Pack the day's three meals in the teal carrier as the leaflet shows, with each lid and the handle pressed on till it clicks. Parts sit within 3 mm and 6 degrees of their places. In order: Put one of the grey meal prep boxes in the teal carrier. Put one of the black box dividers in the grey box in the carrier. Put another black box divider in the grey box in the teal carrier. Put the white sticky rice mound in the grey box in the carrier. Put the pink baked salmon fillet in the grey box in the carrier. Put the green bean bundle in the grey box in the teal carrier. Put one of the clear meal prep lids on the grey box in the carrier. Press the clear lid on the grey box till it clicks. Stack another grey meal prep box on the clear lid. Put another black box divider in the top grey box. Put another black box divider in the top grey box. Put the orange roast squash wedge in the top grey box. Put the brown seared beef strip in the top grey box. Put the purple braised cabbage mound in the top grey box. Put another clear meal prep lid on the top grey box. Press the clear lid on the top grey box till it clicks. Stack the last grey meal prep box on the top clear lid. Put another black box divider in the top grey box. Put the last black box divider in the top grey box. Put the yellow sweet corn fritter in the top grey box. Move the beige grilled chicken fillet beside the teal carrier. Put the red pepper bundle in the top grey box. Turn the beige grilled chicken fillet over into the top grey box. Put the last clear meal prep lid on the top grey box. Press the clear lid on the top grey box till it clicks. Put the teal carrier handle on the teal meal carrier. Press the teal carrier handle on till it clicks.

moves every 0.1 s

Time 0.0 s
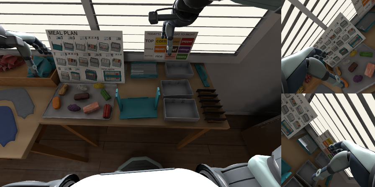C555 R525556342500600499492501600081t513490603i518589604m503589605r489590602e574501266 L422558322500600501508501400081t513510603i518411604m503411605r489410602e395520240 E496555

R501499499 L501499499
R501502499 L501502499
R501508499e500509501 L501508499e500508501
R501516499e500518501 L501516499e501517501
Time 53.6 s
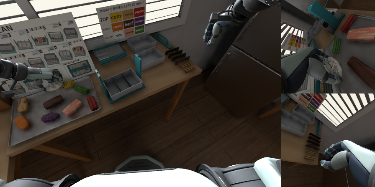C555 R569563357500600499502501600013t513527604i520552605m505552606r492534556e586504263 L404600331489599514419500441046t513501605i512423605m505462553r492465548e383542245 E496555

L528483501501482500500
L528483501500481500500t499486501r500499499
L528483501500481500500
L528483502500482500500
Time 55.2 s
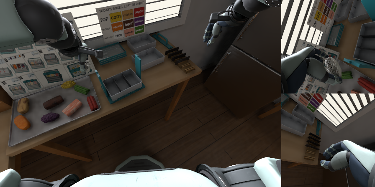C555 R569563357500600499502501600013t513527604i520552605m505552606r492534555e585504263 L450572335483598497518500402046t512501605i512424605m505462553r492464547e421508261 E496555

L526483502500482500500
L527483501500482500500e552488506
L526486501500481500500e556490501
L524497501500482500500e552496503
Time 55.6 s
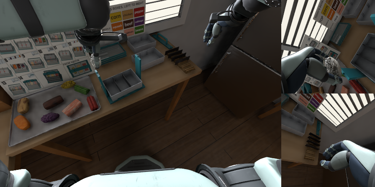C555 R569563357500600499502501600013t513527604i520552605m505552606r492534556e585504263 L461566336485599492545500410046t512501605i512424605m505462553r492464547e442503264 E496555

L520511501500485500500e543502507
L511528500500491500500e526506511
L503539500
L499544499
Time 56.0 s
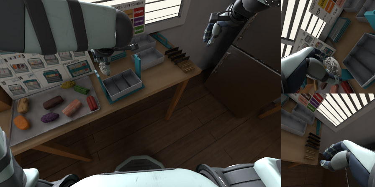C555 R569563357500600499502501600013t513527604i520552605m505552606r492534555e585504263 L466579337485598490554500416046t512501605i512424605m505462553r492464547e454505268 E496555

L498543498501500500500
L499543498
L500542498
L500536499
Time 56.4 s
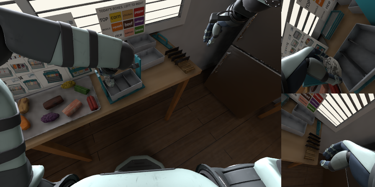C555 R569563357500600499502501600013t513527604i520552605m505552606r492534556e585504263 L466598337485598491554500416046t512501605i512424605m505462553r492464547e454511276 E496555

L499527499
L499514498
L499504498
hold
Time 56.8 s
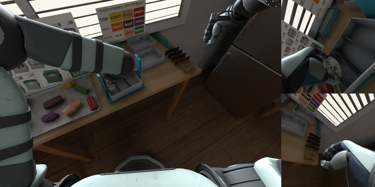C555 R569563357500600499502501600013t513527604i520552605m505552606r492534555e585504263 L466604337485598491554500416046t512501605i512424605m505462553r492464547e455514280 E496555

hold
hold
hold
L498499499
hold
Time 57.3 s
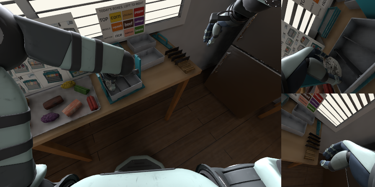C555 R569563357500600499502501600013t513527604i520552605m505552606r492534555e585504263 L466603337485598491554500416046t512501605i512424605m505462553r492464547e455514280 E496555

L498499499
hold
hold
L502506499500499500500
L504513499
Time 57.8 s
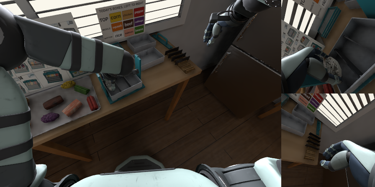C555 R569563357500600499502501600013t513527604i520552605m505552606r492534556e585504263 L466604337485598491555500416046t512501605i512424605m505462553r492464547e455515280 E496555

L503518498
L501519498
L499517498
L499512499
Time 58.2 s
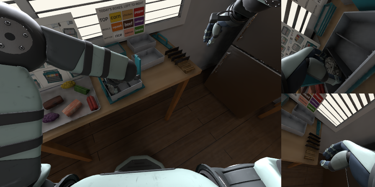C555 R569563357500600499502501600013t513527604i520552605m505552606r492534556e585504263 L467612337485598490555500417046t512501605i512424605m505462553r492464547e457519284 E496555

L499506499
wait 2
Lt501493501i501507501
Lt500501500i500501500
L500499499i500499500
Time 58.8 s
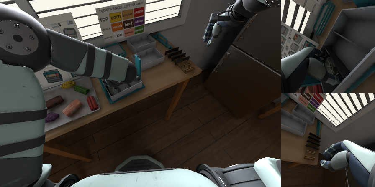C555 R569563357500600499502501600013t513527604i520552605m505552606r492534556e585504263 L467614337485598491555500417047t512502605i512423605m505462553r492464547e458520285 E496555

L500497499
L499489499t500501500i500499500
L499480499i500499500
L499471499t500505500i500494500m500501502r500501502
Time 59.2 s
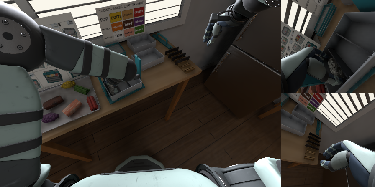C555 R569563357500600499502501600013t513527604i520552605m505552606r492534556e585504263 L467610337485598491555500416049t512504604i512421605m505462553r492464547e457517283 E496555

L499463499i500493500m500501505r500501504
L499454499t501502500m500501506r500502505e492482481
L498447498m500500506r500501505
L494446497500504499500t501503499i501497499m500500504r500501504
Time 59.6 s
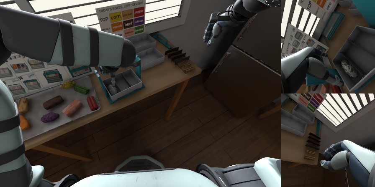C555 R569563357500600499502501600013t513527604i520552605m505552606r492534556e585504263 L467591337485598491555500417056t512507604i512414605m505463559r492466552e454509274 E496555

L491451495499509499500m500500503
L485468493499513499500r500500502
L481488492500517498500
L479503491500519498500
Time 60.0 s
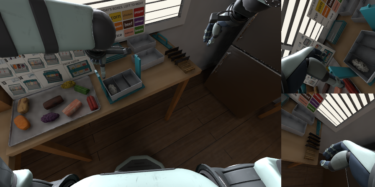C555 R569563357500600499502501600013t513527604i520552605m505552606r492534556e585504264 L461577334486599493539499408059t513510603i513414605m505463562r492466555e443503264 E496555

L478508491499519498500
L479510491499519498500
L480510490500519498500
L480510490500519498500
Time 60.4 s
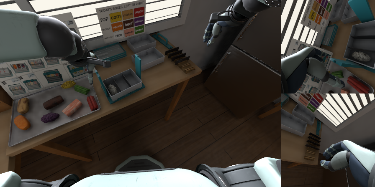C555 R569563357500600499502501600013t513527604i520552605m505552606r492534556e585504263 L453581331487599496511498401059t513510603i513414605m505463562r492466555e425504258 E496555

L480510490500519498500
L480511491500519498500
L479511491499519499500
L480510491499519499500e459528488
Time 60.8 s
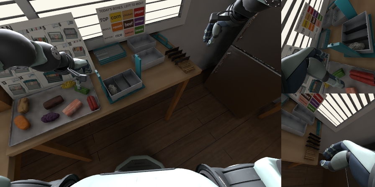C555 R569563358500600499502501600013t513527604i520552605m505552606r492534556e586504264 L445586327488599499482497402060t513510603i513413605m505463562r492466555e408512251 E496555

L481509490500519498500e456537490
L480510490500519498500e458542490
L479511491499519498500e464543491
L480510491499519499500e471542492
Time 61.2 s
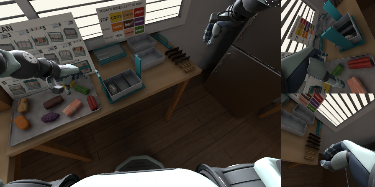C555 R569563358500600499502501600013t513527604i520552605m505552606r492534556e586505264 L436590324491600502455498411060t513510603i513413605m505463562r492466555e390529246 E496555

L481510491500519499500e477539492
L480510491500519499500e483531490
L480510490499519498500e489523491
L481509491499519498500
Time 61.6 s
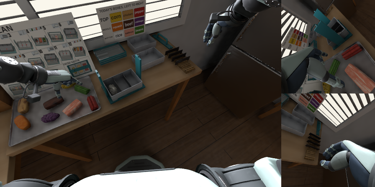C555 R569563358500600499502501600013t513527604i520552605m505552606r492534556e586504264 L428595320494600503432499427060t513510603i513413605m505463562r492466555e382543241 E496555

L482509491500519499500
L485507493500515499500
L489505495500510500500
L495503497500506500500
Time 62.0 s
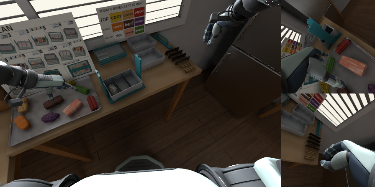C555 R569563358500600499502501600013t513527604i520552605m505552606r492534555e586504264 L421599317497600504418500443060t513510603i513413604m505463562r492466555e381547239 E496555

L499500498500502500500
hold
hold
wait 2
L502499499
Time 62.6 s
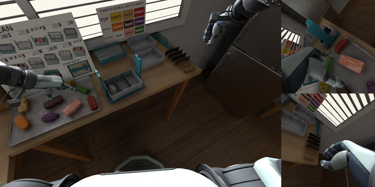C555 R569563358500600499502501600013t513527604i520552605m505552606r492534556e586504264 L421599317497600504417500445060t513510603i513413604m505463562r492466555e381547239 E496555

hold
hold
hold
B500499501
B504493509
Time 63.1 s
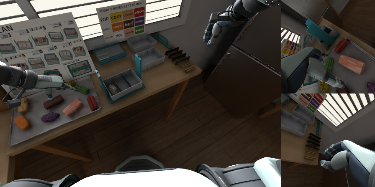C555 R570563358500600499502501600013t513527604i520552605m505552606r492534555e586504263 L421599317497600504417500445060t513510603i513413604m505463562r492466555e381547240 E496555

B510483523
L503499500 B517470539
B523460552
B529453562
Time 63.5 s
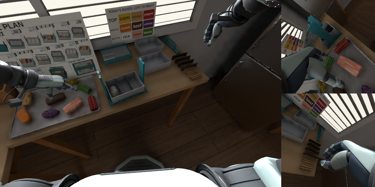C555 R570563358500600499502501600013t513527604i520552605m505552606r492534556e585505261 L422599317497600504417500445060t513510603i513413604m505463562r492466555e379547242 E496555

B532449568
B532448570
B530451567
B527456559
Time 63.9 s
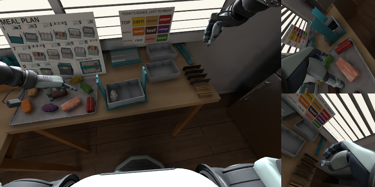C555 R569563358500600499502501600013t513527604i520552605m505552606r492534555e584505260 L421599317497600504417500445060t513510603i513413604m505463562r492466555e378547241 E496555

B521465547
B514476533
B507488517
hold
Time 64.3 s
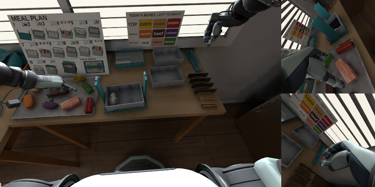C555 R569563357500600499502501600013t513527604i520552605m505552606r492534555e585504262 L421599316497600504417500445060t513510603i513413604m505463562r492466555e379548238 E496555

hold
hold
hold
hold
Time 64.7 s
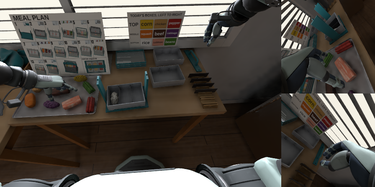C555 R569563358500600499502501600013t513527604i520552605m505552606r492534556e586504264 L421599317497600504417500445060t513510603i513413604m505463562r492466555e381547240 E496555

hold
hold
hold
hold
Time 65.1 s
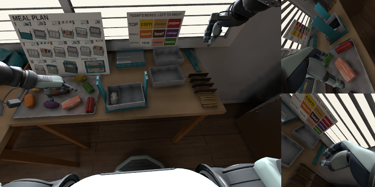C555 R569563358500600499502501600013t513527604i520552605m505552606r492534555e586504264 L421599317497600504417500445060t513510603i513413604m505463562r492466555e381547240 E496555

L501500499
L501506499
L500513498
L500515497
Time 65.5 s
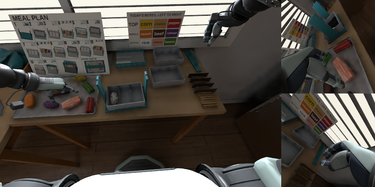C555 R569563358500600499502501600013t513527604i520552605m505552606r492534556e586504264 L421602317497600504417500445060t513510603i513413604m505463562r492466555e380549239 E496555

L500513498
hold
L501502499
hold
hold
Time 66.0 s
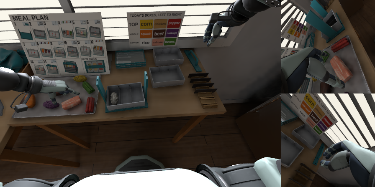C555 R569563358500600499502501600013t513527604i520552605m505552606r492534556e586504264 L421605316497600504417500445060t513510603i513413604m505463562r492466555e380550239 E496555

hold
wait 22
L501508499
L501517500
L501519500
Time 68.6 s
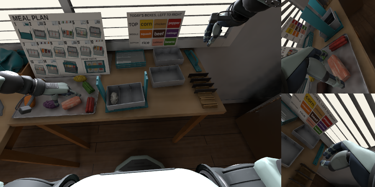C555 R569563358500600499502501600013t513527604i520552605m505552606r492534556e586504264 L421610317497600504417500445060t513510603i513413604m505463562r492466555e380551240 E496555

L501516499t500493501i500502500
L501510498t500490501i500505501
L500504499i500505501
L500501499t500495501i500502500
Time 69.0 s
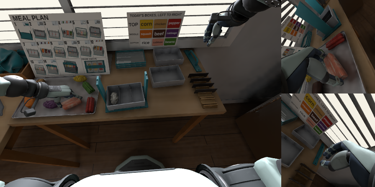C555 R569563358500600499502501600013t513527604i520552605m505552606r492534555e586504264 L421614317497600505417500445054t513506604i513415605m505463562r492466555e379552240 E496555

Lt500491502i500508502m500500499r500500499
Lt500486502i500513502m500500497r500500497
Lt500484502
Lt500483502m500500497
Lm500500497r500500498
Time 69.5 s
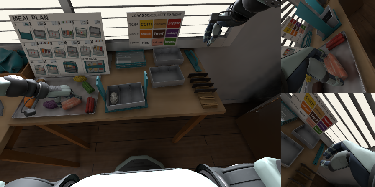C555 R569563358500600499502501600013t513527604i520552605m505552606r492534555e585505264 L421613317497600505417500445053t513506604i513417606m505463559r492466553e379552240 E496555

L500500498r500500498
L500491498
L500478499m500500497r500500498
L501461500
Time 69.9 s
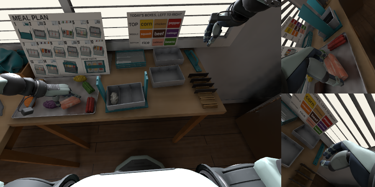C555 R569563358500600499502501600013t513527604i520552605m505552606r492534556e586504263 L421609317497600504417500445053t513507604i513418606m505463556r492466551e380551240 E496555

L504450500500499500500e504484501
L514449501500493500500m500499498r500499498e505484504
L525455502500488500500
L532464503500484501500
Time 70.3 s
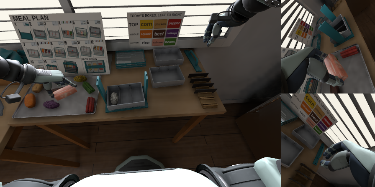C555 R569563358500600499502501600013t513527604i520552605m505552606r492534556e586505264 L427590317497600504422500437054t513507604i513418606m505463553r492465548e382544241 E496555

L536472504500481501500
L538476504500480500500r500499499
L538476504500481499500
L537476504500481499500
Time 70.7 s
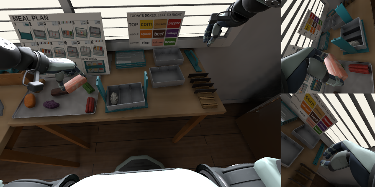C555 R569563358500600499502501600013t513527604i520552605m505552606r492534556e586505264 L442579320495600503443500418054t513507604i513418606m505462553r492464547e389531245 E496555

L537476504500480500500
L538477504500480500500
L537477504500481500500
L536476505501481500500
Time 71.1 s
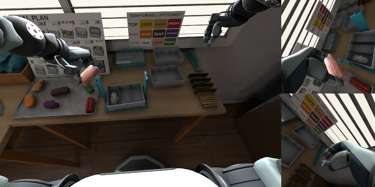C555 R569563358500600499502501600013t513527604i520552605m505552606r492534556e585504264 L458569322495600501468499405054t513506604i513418606m505462553r492464547e404515251 E496555

L536477505501480500500e547472513
L537483504500480499500
L536491503500482499500
L534504503500482500500
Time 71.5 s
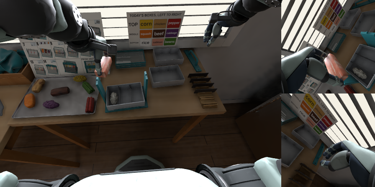C555 R569563358500600499502501600013t513527604i520552605m505552606r492534555e585504264 L473561325495600500496500400054t513506604i513418606m505462553r492464547e424504257 E496555

L530518503500484500500
L522532502501488500500
L512541501501492500500
L505546500500496500500
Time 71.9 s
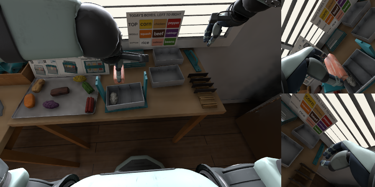C555 R569563358500600499502501600013t513527604i520552605m505552606r492534556e585504263 L483574326495600499515500401054t513506604i513418606m505462553r492464547e439504265 E496555

L501546499
L500545498
L499543498
L499537498
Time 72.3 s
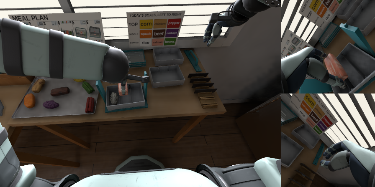C555 R569563357500600499502501600013t513527604i520552605m505552606r492534556e585504263 L484594326495600499516500401054t513506604i513418606m505462553r492464547e443510274 E496555

L499529498
L499515498
L499504499
L499499499
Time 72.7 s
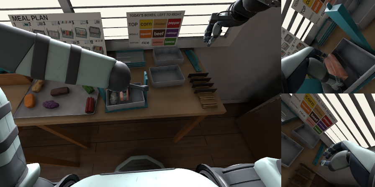C555 R569563357500600499502501600013t513527604i520552605m505552606r492534556e585504263 L484602326495600499516500401054t513506604i513418606m505462553r492464547e444513278 E496555

hold
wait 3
L498499499
hold
hold
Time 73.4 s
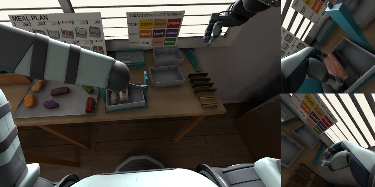C555 R569563357500600499502501600013t513527604i520552605m505552606r492534555e585504263 L483602326495600499516500401054t513506604i513418606m505462553r492464547e444513278 E496555

hold
L501506498500499500500
L502513498
L502518498
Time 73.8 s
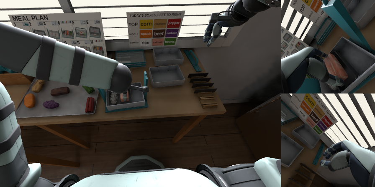C555 R569563357500600499502501600013t513527604i520552605m505552606r492534556e585504263 L484604326495600499517500401054t513506604i513418606m505462553r492464547e446514280 E496555

L500519498
L499517498
L499511499
L499506499i501509502
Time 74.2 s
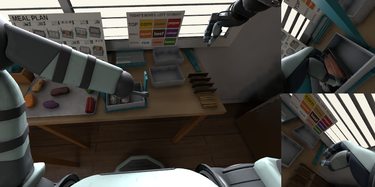C555 R569563357500600499502501600013t513527604i520552605m505552606r492534556e585504263 L484611326495600499517500401054t513507604i512418606m505462553r492464547e448517283 E496555

hold
hold
hold
Lt500491502i500505501
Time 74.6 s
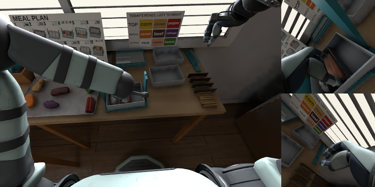C555 R569563358500600499502501600013t513527604i520552605m505552606r492534556e585505264 L484611326495600500517500401054t512507604i512417606m505462553r492464547e448517284 E496555

L499502499t500499500i500499500
Lt500501500
L499500499i500499500
R499499499 L498492499t500500501i500499500
L498482499t500498500i500501500
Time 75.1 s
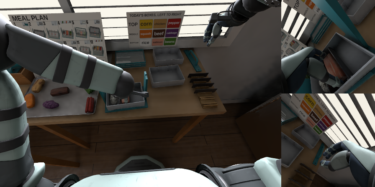C555 R569563358500600499502501600013t513527604i520552605m505552606r492534556e585504263 L484610326495600499517500401057t512509604i512416605m505462553r492464547e448516282 E496555

L496476501500499500500t500501500i500498500
L492476506500497499500t500503499i500496499m500501504r500501503
L480485519501492498500t500502500m500500505r500501504
L469495531501489498500m500500505r500501504
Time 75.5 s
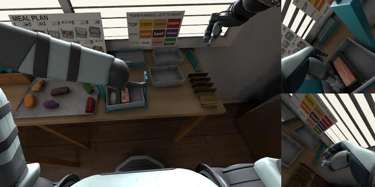C555 R569563358500600500502501600013t513527604i520552605m505552606r492534556e585505264 L480602330496600499523500403060t512510603i512413605m505463556r492465549e443513279 E496555

L463500536501487498500m500500505r500501505
L461501535501486498500i501499500m500501504r500501504e484513510
L458500527501485498500m500501503r500501503e482512508
L453500518502484498500i500499500m500500502r500500502
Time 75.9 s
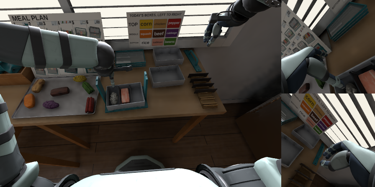C555 R569563357500600499502501600013t513527604i520552605m505552606r492534556e585504263 L464602344499600499542499409060t512510603i513412604m505464561r492466554e436518281 E496555

L450500506502483498500r500500501
L449500495502483498500
L450500487502484498500t501500500
L455502483502485498500
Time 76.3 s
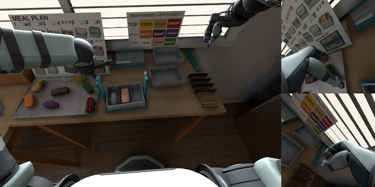C555 R569563357500600499502501600013t513527604i520552605m505552606r492534556e585504263 L443603344503600502563500422060t512510603i513413604m505463562r492466555e425519278 E496555

L468506487501489499500
L482510492500494500500
L493507497500498500500
hold
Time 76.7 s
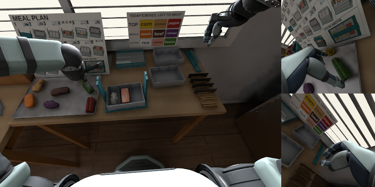C555 R569563357500600499502501600013t513527604i520552605m505552606r492534556e586504263 L433606340504600503571500430060t513510603i513413604m505463562r492466555e419520276 E496555

hold
hold
L500500498
hold
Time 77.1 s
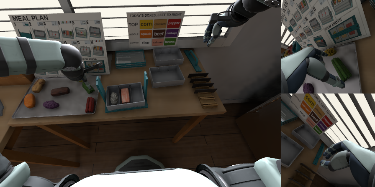C555 R569563357500600499502501600013t513527604i520552605m505552606r492534555e585504263 L433606340504600504571500429060t513510603i513413604m505463562r492466555e419520276 E496555

L500500499
hold
hold
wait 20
L501507498
